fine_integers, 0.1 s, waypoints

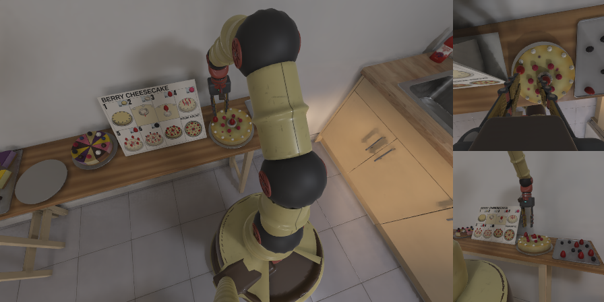R 606 -132 148, 1 -1 -100, -31 -95 0, 40. Base. Camera 36 158 865, 43 -25 -87, -49 -87 0
60575,-13232,14762,30980,-4927,108,3998,0,0,0

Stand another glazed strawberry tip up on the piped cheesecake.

57124,-17335,14300,30991,-5103,-33,4074,-16,-48,0
